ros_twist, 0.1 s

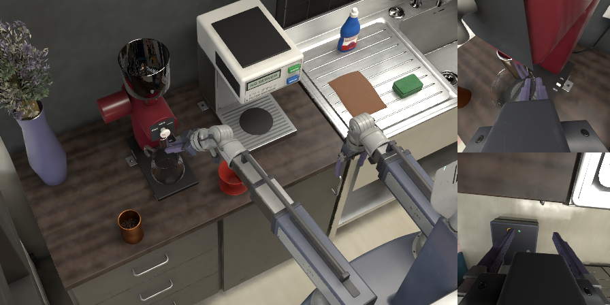R 465 -170 51, 0 0 -100, 0 -100 0, 80. L 763 338 129, 57 47 -67, 64 -77 0, 9. Camera -374 741 1856, 49 -27 -83, -47 -88 1

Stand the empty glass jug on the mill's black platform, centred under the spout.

right_twist: {linear: {x: 0.000, y: 0.000, z: 0.000}, angular: {x: 0.00, y: 0.00, z: 0.00}}
right_gripper: {position: 0.080}
left_twist: {linear: {x: 0.060, y: -0.025, z: -0.002}, angular: {x: -0.02, y: 0.01, z: 0.22}}
left_gripper: {position: 0.000}
